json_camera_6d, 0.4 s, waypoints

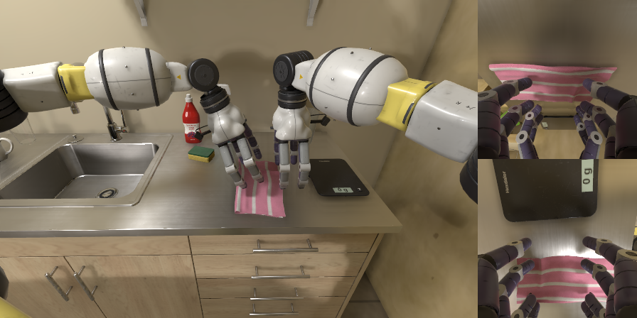R 176 40 780, 8 85 52, -4 53 -85, 114, tips 29 -70 234, 29 70 235, -29 70 234, -29 -69 235. L 40 29 772, 43 78 46, 4 -53 85, 114, tips 29 70 235, 29 -70 234, -29 -70 234, -29 70 234. Camera 1408, 0 -84 -54
{"right": {"position": [0.176, 0.040, 0.780], "rotation": [0.996, -0.048, -0.075, -0.039, 0.529, -0.848], "gripper": 0.114, "thumb": [0.029, -0.070, 0.234], "index": [0.029, 0.070, 0.235], "middle": [-0.029, 0.070, 0.234], "ring": [-0.029, -0.069, 0.235]}, "left": {"position": [0.040, 0.029, 0.772], "rotation": [-0.903, 0.344, 0.257, 0.040, -0.529, 0.848], "gripper": 0.114, "thumb": [0.029, 0.070, 0.235], "index": [0.029, -0.070, 0.234], "middle": [-0.029, -0.070, 0.234], "ring": [-0.029, 0.070, 0.234]}}

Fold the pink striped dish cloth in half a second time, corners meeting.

{"right": {"position": [0.175, 0.049, 0.786], "rotation": [0.996, -0.048, -0.076, -0.039, 0.531, -0.846], "gripper": 0.115, "thumb": [0.029, -0.070, 0.234], "index": [0.029, 0.070, 0.235], "middle": [-0.029, 0.070, 0.234], "ring": [-0.029, -0.070, 0.235]}, "left": {"position": [0.040, 0.029, 0.772], "rotation": [-0.903, 0.343, 0.259, 0.042, -0.528, 0.848], "gripper": 0.114, "thumb": [0.029, 0.070, 0.235], "index": [0.029, -0.070, 0.234], "middle": [-0.029, -0.070, 0.234], "ring": [-0.029, 0.070, 0.234]}}
